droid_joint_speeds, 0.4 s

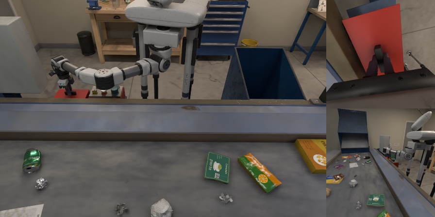R joints 30 93 92 83 86 88 142, 431 -555 945, 0 0 -100, -96 -26 0, 16. Torso joints 678. Base. Camera 1294 300 1756, -72 -19 -67, -26 96 1

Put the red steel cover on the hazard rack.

[0.00, 0.06, -0.05, 0.00, -0.05, 0.06, 0.00, 1.00, 0.000, 0.000, 0.000, 0.000]
